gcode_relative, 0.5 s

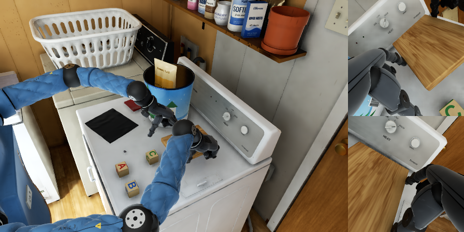R 715 -142 101, 0 9 -100, 100 -8 0, 65, tips 17 -8 122, 29 102 125, 6 44 75, -13 40 67. L 651 37 102, -7 -6 -100, -99 14 7, 72, tips 17 13 122, 29 -108 122, 6 -44 75, -13 -40 67. Camera 312 -605 782, 40 66 -64, 87 -49 3

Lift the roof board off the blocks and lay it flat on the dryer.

T1 G91 G1 X10.7 Y0.7 Z-60.2 A-0.3 B-0.1 C0.1 S60.9
T2 G91 G1 X10.5 Y-1.1 Z-59.6 A0.0 B0.0 C0.0 S71.1
T2 M100 (index) -1.2 13.1 5.8
